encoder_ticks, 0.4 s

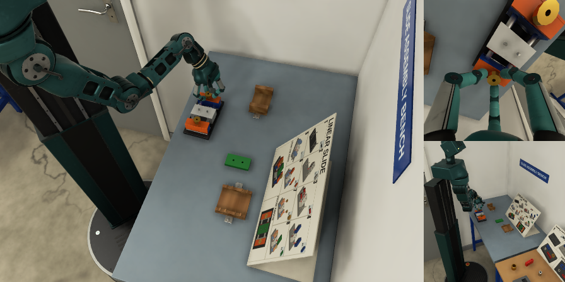R joints -108 25 73 -36 -81 -115, -8 464 75, 0 -1 -100, -73 -68 1, 28, tips 0 -23 152, 19 11 152, -19 11 152. Torso joints 844. Base. Camera 791 79 1128, -49 23 -84, 51 86 -6
815,2331,2884,1639,1123,743,28,0,-23,152,19,11,152,-19,11,152,844,0,0,2048

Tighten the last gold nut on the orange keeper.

882,2254,3002,1938,1331,170,34,0,-25,153,22,13,153,-21,12,152,844,0,0,2048
